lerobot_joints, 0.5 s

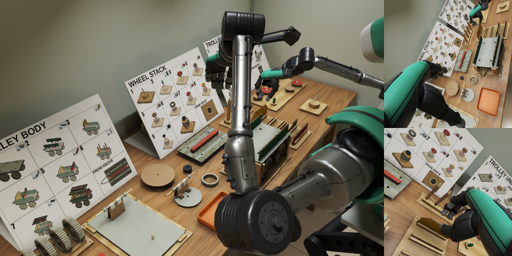R joints 61 43 -49 104 43 -70 33, 595 -141 148, 12 3 -99, 96 27 13, 15, tips 15 32 124, 24 62 125, 6 62 125, -10 40 66, -21 39 59. L joints 107 95 -48 124 117 -95 9, 321 310 414, 0 0 -100, -87 50 0, 96, tips 15 12 123, 21 -106 124, 4 -106 125, -13 -107 122, -28 -104 102. Torso joints 233. Base. Camera -204 829 812, 66 -51 -55, -61 -79 1
{"right_j1.pos": 60.5, "right_j2.pos": 43.3, "right_j3.pos": -49.3, "right_j4.pos": 104.4, "right_j5.pos": 43.1, "right_j6.pos": -70.0, "right_j7.pos": 32.7, "right_grip.pos": 15, "right_thumb_x.pos": 15.2, "right_thumb_y.pos": 32.0, "right_thumb_z.pos": 124.2, "right_index_x.pos": 24.0, "right_index_y.pos": 61.6, "right_index_z.pos": 125.3, "right_middle_x.pos": 6.5, "right_middle_y.pos": 61.7, "right_middle_z.pos": 125.1, "right_ring_x.pos": -9.6, "right_ring_y.pos": 40.1, "right_ring_z.pos": 65.9, "right_little_x.pos": -21.5, "right_little_y.pos": 39.1, "right_little_z.pos": 59.5, "left_j1.pos": 106.9, "left_j2.pos": 94.7, "left_j3.pos": -47.8, "left_j4.pos": 123.5, "left_j5.pos": 116.9, "left_j6.pos": -94.6, "left_j7.pos": 8.7, "left_grip.pos": 100, "left_thumb_x.pos": 15.1, "left_thumb_y.pos": 12.0, "left_thumb_z.pos": 123.1, "left_index_x.pos": 21.1, "left_index_y.pos": -105.7, "left_index_z.pos": 124.2, "left_middle_x.pos": 4.0, "left_middle_y.pos": -106.2, "left_middle_z.pos": 125.3, "left_ring_x.pos": -12.5, "left_ring_y.pos": -106.9, "left_ring_z.pos": 121.6, "left_little_x.pos": -28.1, "left_little_y.pos": -104.4, "left_little_z.pos": 102.2, "t1.pos": 233.4, "forward.pos": 0.0, "left.pos": 0.0, "turn_left.pos": 0.0}

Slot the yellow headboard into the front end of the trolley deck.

{"right_j1.pos": 57.7, "right_j2.pos": 42.1, "right_j3.pos": -49.8, "right_j4.pos": 95.0, "right_j5.pos": 42.0, "right_j6.pos": -61.0, "right_j7.pos": 28.0, "right_grip.pos": 15, "right_thumb_x.pos": 15.2, "right_thumb_y.pos": 31.6, "right_thumb_z.pos": 124.3, "right_index_x.pos": 23.9, "right_index_y.pos": 61.6, "right_index_z.pos": 125.3, "right_middle_x.pos": 6.5, "right_middle_y.pos": 61.7, "right_middle_z.pos": 125.1, "right_ring_x.pos": -9.7, "right_ring_y.pos": 40.0, "right_ring_z.pos": 65.9, "right_little_x.pos": -21.2, "right_little_y.pos": 39.2, "right_little_z.pos": 59.9, "left_j1.pos": 106.9, "left_j2.pos": 94.7, "left_j3.pos": -47.8, "left_j4.pos": 123.5, "left_j5.pos": 116.9, "left_j6.pos": -94.6, "left_j7.pos": 8.6, "left_grip.pos": 100, "left_thumb_x.pos": 15.1, "left_thumb_y.pos": 12.0, "left_thumb_z.pos": 123.1, "left_index_x.pos": 21.1, "left_index_y.pos": -105.7, "left_index_z.pos": 124.2, "left_middle_x.pos": 4.0, "left_middle_y.pos": -106.2, "left_middle_z.pos": 125.3, "left_ring_x.pos": -12.5, "left_ring_y.pos": -106.9, "left_ring_z.pos": 121.6, "left_little_x.pos": -28.1, "left_little_y.pos": -104.4, "left_little_z.pos": 102.2, "t1.pos": 233.4, "forward.pos": 0.2, "left.pos": 0.1, "turn_left.pos": 0.0}
